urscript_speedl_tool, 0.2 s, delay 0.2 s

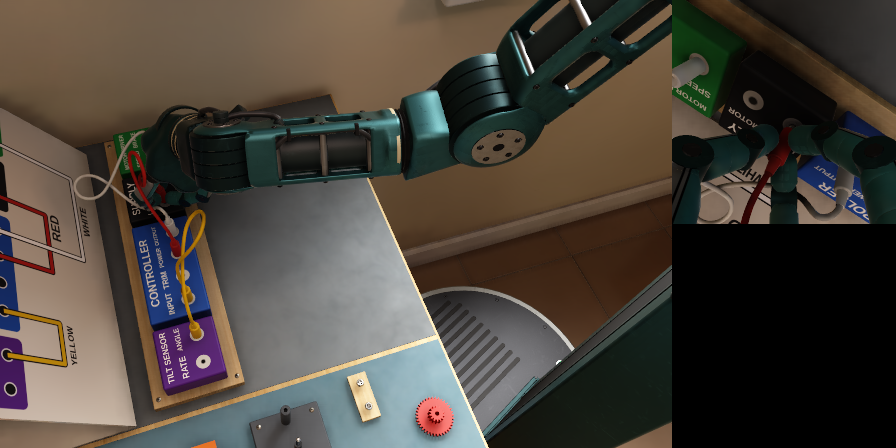R -189 691 462, -39 92 8, 28 20 -94, 9, tips 0 -13 152, 11 6 151, -11 6 151. Base. Camera 757, 5 85 52, 100 -6 0

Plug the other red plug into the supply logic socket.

speedl(in_tool([0.000, 0.000, 0.000, 0.00, 0.00, 0.00]), a=5)
rq_move(255)
set_thumb([0.000, -0.006, 0.004])
set_index([0.005, 0.003, 0.003])
set_middle([0.000, 0.000, 0.000])
set_base([0.000, 0.000, 0.00])
